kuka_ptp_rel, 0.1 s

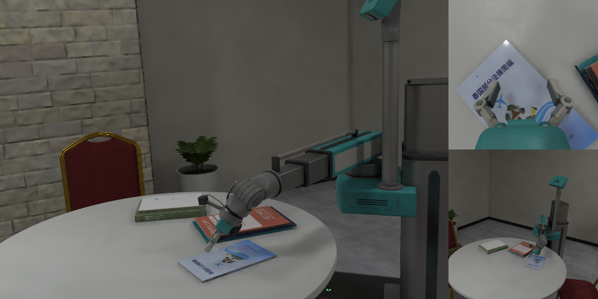R joints -68 109 109 -32 -68 64, 428 680 40, 60 17 -78, 20 -98 -6, 70. Torso joints 423. Camera -81 1807 573, 36 -91 -20, -93 -35 -6

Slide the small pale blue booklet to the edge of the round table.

PTP_REL {A1 -0.96, A2 -0.1, A3 -0.2, A4 0.30, A5 -1.81, A6 0.66}
